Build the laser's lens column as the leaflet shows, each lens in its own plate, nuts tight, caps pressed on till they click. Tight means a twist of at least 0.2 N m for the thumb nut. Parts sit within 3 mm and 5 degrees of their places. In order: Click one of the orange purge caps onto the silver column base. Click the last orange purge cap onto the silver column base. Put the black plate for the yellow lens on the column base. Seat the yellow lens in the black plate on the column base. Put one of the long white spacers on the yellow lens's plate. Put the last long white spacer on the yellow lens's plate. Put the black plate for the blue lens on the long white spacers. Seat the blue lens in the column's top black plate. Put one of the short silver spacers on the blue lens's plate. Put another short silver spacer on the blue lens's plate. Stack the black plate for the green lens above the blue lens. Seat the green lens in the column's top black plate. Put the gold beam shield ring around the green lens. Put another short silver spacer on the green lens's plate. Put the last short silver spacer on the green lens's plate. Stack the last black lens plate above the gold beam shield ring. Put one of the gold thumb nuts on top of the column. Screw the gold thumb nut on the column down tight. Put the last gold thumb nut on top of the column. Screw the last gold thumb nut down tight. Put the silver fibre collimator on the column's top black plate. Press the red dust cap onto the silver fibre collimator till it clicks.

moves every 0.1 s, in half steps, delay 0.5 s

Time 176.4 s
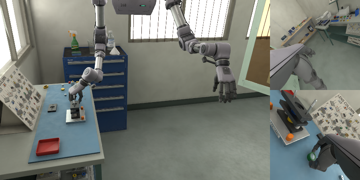C524 R405667567488599508418495443014t515526625i522565626m505544574r489540566l473538560e439576645 L605607486500600500499500600096t515512623i526395624m505394625r484394622l460398603e585564588

Rt502514496i499486495m500500497r500500497l500500498
Rm500500497r500500497l500500498
Rm500500497r500500497l500500498
R500498500m500500497r500500497l500500498
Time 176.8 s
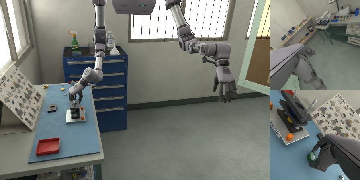C524 R405667567488599508418495443012t514527624i522563625m505544572r489540564l473538557e439576645 L605607486500600500499500600096t515512623i526395624m505394625r484394622l460398603e585564588

R500488500
R502472499m500500497r500501497l500501498
R503442489499496498500
R505412473496490498500t504514497m500500497l500501498
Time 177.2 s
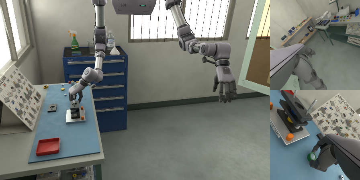C524 R405667567488599508418495443012t514527624i522563625m505544569r489540561l473538555e439576645 L605607486500600500499500600096t515512623i526395624m505394625r484394622l460398603e585564588

R508400457496488498500m500501498r500501499l500501498
R514400444496490498500
R518406434495490496500
R518410430495488496500r500502499l500501499
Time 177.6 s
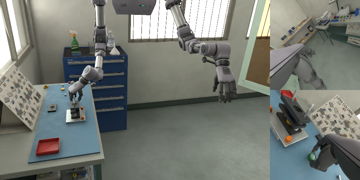C524 R405658566489599507419495441012t514527624i522563625m505544565r488541557l473538553e440575648 L605607486500600500499500600096t515512623i526395624m505394625r484394622l460398603e585564588

R519426417495486496500
R523452408494484494500
R523490408493482493500
R519530425493482493500
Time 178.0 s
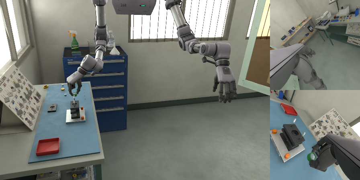C524 R408638554491600503424495435012t515527624i522563625m505545563r488542556l472539551e441574649 L605607486500600500499500600096t515512623i526395624m505394625r484394622l460398603e585564588

R510568456494488494500
R504584483
R501562502
hold
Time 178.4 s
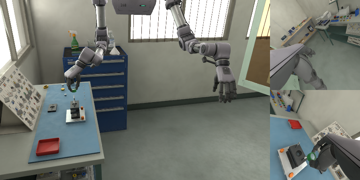C524 R413631535495600498432495427012t515527624i522563625m505545563r488543555l472540550e443577637 L605607486500600500499500600096t515512623i526395624m505394625r484394622l460398603e585564588

R498504501
hold
hold
hold
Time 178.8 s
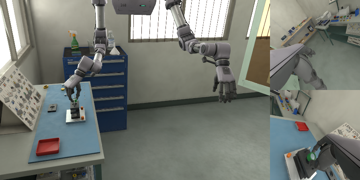C524 R414644531497600496435495424012t515527624i522563625m505545563r488543555l472540550e442578630 L605607486500600500499500600096t515512623i526395624m505394625r484394622l460398603e585564588

hold
R498504501
R498506501501500502500
R500508500
R500506500
R498504501
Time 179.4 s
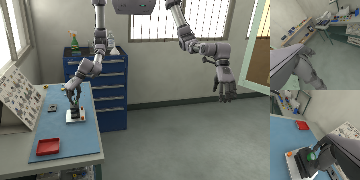C524 R414644531497600495435495424012t515527624i522563625m505545563r488543555l472540550e442578631 L605607486500600500499500600096t515512623i526395624m505394625r484394622l460398603e585564588

R497502502
hold
R498502501
hold
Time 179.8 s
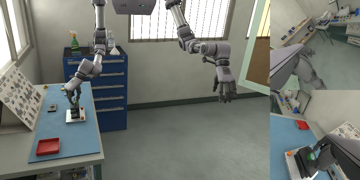C524 R414646531497600496435495424012t515527624i522563625m505545563r488543555l472540550e442578630 L605607486500600500499500600096t515512623i526395624m505394625r484394622l460398603e585564588

hold
R500500500
hold
hold
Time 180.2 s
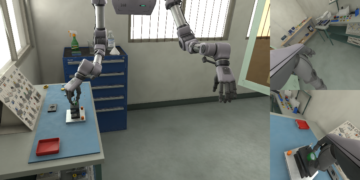C524 R413646532497600496435495424012t515527624i522563625m505545563r488543555l472540550e441578630 L605607486500600500499500600096t515512623i526395624m505394625r484394622l460398603e585564588

Rt501508498i499493498
Rt499500500i500499500
Rt500499500i500501500
hold
Rt501499500i500501500
Ri500501500
Rt500496500i500504500
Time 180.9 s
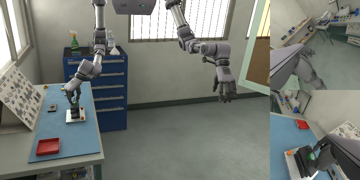C524 R413646532497600496435495424013t514526624i522564625m505545563r488543555l472540550e441578630 L605607486500600500499500600096t515512623i526395624m505394625r484394622l460398603e585564588

hold
Rt500498500i500504500m500499503r500499503l500499503
Rm500499507r500499505l500499504
Rm500498507r500499505l500499504
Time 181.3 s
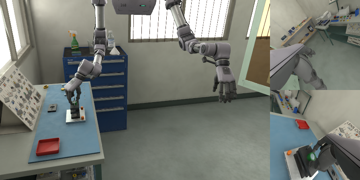C524 R413646532497600496435495424016t515525624i522565626m505545563r488543555l472540550e441578630 L605607486500600500499500600096t515512623i526395624m505394625r484394622l460398603e585564588

Rm500500506r500499505l500499505
Rm500500505r500499505l500499504
Rr500499504l500499504
Rr500499503
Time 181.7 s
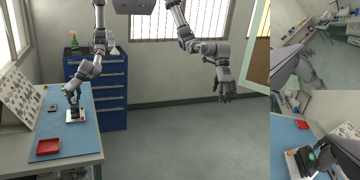C524 R413646532497600496435495424020t515522624i523570626m505544566r488542558l473539553e441578630 L605607486500600500499500600096t515512623i526395624m505394625r484394622l460398603e585564588

Rr500499502
hold
R500478500
R500440500
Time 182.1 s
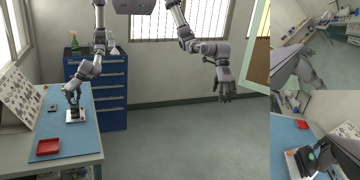C524 R413646532497600496435495424020t515522624i523570626m505543573r489541564l473538558e441578630 L605607486500600500499500600096t515512623i526395624m505394625r484394622l460398603e585564588

R490426514502506499500
R470438538503518498500
R449468562505524497500
R436500578505526497500
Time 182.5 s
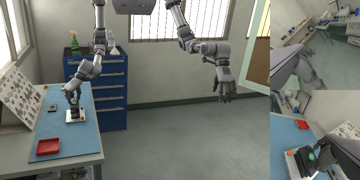C524 R413643532497600496435494424020t515522624i523570626m505543574r489540566l473538559e441578631 L605607486500600500499500600096t515512623i526395624m505394625r484394622l460398603e585564588

R429520587506526499500
R427526591506524499500
R429524590506524499500
R428524588506524499500
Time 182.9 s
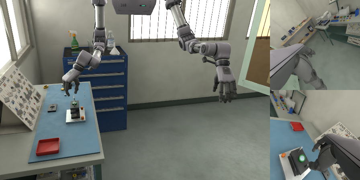C524 R407632539498600498427497431020t515522624i523570626m505543574r489540566l473538559e437577638 L605607486500600500499500600096t515512623i526395624m505394625r484394622l460398603e585564588

R429524587505524497500
R429524590505524497500
R429524590506524499500
R429524587506524499500
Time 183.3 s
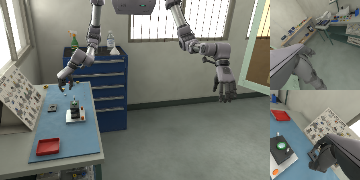C524 R391637560500600502415501448020t515522624i523570626m505543574r489540566l473538559e423572650 L605607486500600500499500600096t515512623i526395624m505394625r484394622l460398603e585564588

R428524588505524497500
R428524588503526498500
R427524591502526496500
R429524590504526495500
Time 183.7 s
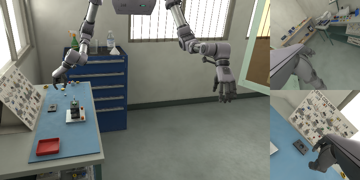C524 R376643579503600506407505463020t515522624i523570626m505543574r489540566l473538559e408562660 L605607486500600500499500600096t515512623i526395624m505394625r484394622l460398603e585564588

R429524587504526495500
R428524588504526495500
R428524588504526495500
R429522590504526495500
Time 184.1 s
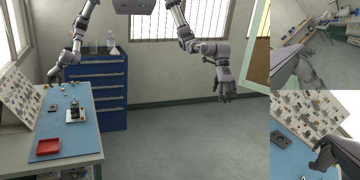C524 R361648598507600507402508481020t515522624i523570626m505543574r489540566l473538559e396552665 L605607486500600500499500600096t515512623i526395624m505394625r484394622l460398603e585564588

R430522588502526496500
R429522587502526496500
R433524582504524495500
R437520577505522497500
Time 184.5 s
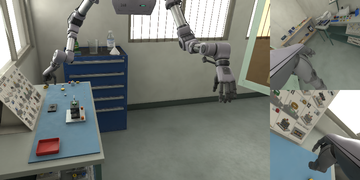C524 R347652614512599508401512498020t515522624i523570626m505543574r489540566l473538559e389545666 L605607486500600500499500600096t515512623i526395624m505394625r484394622l460398603e585564588

R456514554503516498500
R481506526
hold
R500500500
